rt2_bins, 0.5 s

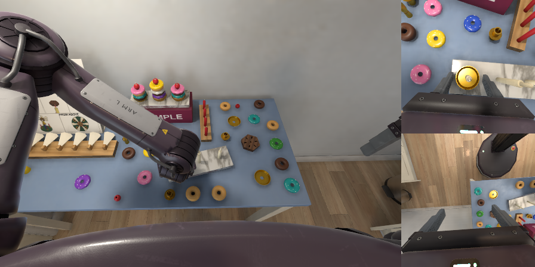R 280 -411 325, 0 0 -100, 0 100 0, 110. L 382 69 47, 42 9 -90, 21 -98 0, 68. Base. Head -2 56. Camera 125 -5 633, 56 -2 -83, -4 -100 0

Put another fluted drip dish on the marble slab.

0 128 128 128 128 128 128 0 127 138 181 128 128 129 97 128 128 128 128 128
